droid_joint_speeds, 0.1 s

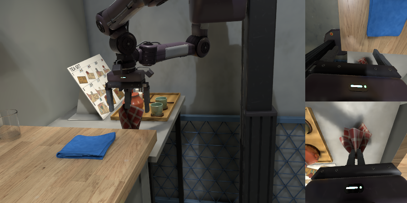R joints 5 4 -47 94 19 -91 31, 400 12 137, 12 -1 -99, 6 100 -1, 7. L joints 64 68 -91 122 -73 -21 44, 335 260 208, 0 0 -100, 99 -12 0, 110. Torso joints 929. Base. Camera 111 1169 515, 15 -94 -30, -99 -14 -7

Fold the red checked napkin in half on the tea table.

[0.17, -0.10, 0.07, -0.62, -0.03, 0.65, 0.02, 0.94, 0.00, 0.00, 0.00, 0.00, 0.00, 0.00, 0.00, 0.00, 0.000, 0.000, 0.000, 0.00]
